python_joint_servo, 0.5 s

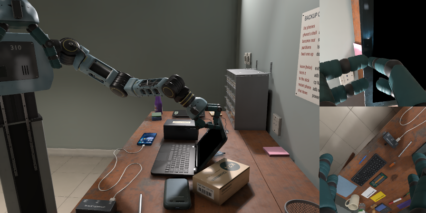R joints 116 -10 -106 32 -59 101 132, 551 19 409, 0 0 -100, 0 100 0, 112, tips 19 -66 131, 19 66 131, -19 66 131, -19 -66 131. L joints 30 45 -11 68 14 -60 44, 607 599 147, 51 51 -70, -49 -49 -72, 0, tips 1 -1 132, 19 -13 105, -19 -13 106, -19 13 106. Torso joints 721. Camera 1145 -33 416, -80 56 -22, 58 81 -4
right.servo_j([2.029, -0.174, -1.859, 0.567, -1.024, 1.763, 2.298])
right.gripper.move(0.112)
right.move_thumb(0.019, -0.066, 0.131)
right.move_index(0.019, 0.066, 0.131)
right.move_middle(-0.019, 0.066, 0.131)
right.move_ring(-0.019, -0.066, 0.131)
left.servo_j([0.522, 0.778, -0.201, 1.184, 0.247, -1.052, 0.765])
left.gripper.move(0.000)
left.move_thumb(0.001, -0.001, 0.132)
left.move_index(0.019, -0.013, 0.105)
left.move_middle(-0.019, -0.013, 0.106)
left.move_ring(-0.019, 0.013, 0.106)
torso.move(0.721)

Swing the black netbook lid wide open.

right.servo_j([2.028, -0.178, -1.859, 0.560, -1.025, 1.765, 2.295])
left.servo_j([0.582, 0.760, -0.213, 1.095, 0.272, -1.037, 0.717])
left.move_index(0.019, -0.013, 0.106)
left.move_middle(-0.019, -0.013, 0.105)
